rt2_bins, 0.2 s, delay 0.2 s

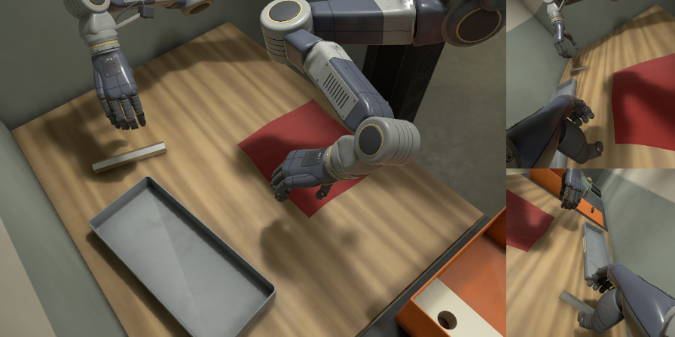R 578 -168 946, 0 1 -100, 28 96 1, 50, tips 15 15 124, 21 79 125, 4 79 125, -12 80 122, -28 82 109. L 415 201 925, 0 0 -100, -50 86 0, 45, tips 15 -17 124, 21 -77 125, 4 -77 125, -12 -77 122, -27 -79 109. Base. Camera 717 492 1574, -32 -49 -81, -80 60 -5

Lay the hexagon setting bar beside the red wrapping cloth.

0 144 129 116 128 128 123 123 128 128 128 128 128 128 128 128 128 128 128 128 128 128 128 128 128 128 128 128 128 135 128 128 128 128 128 128 128 128 128 128 128 128 128 128 128 128 128 128
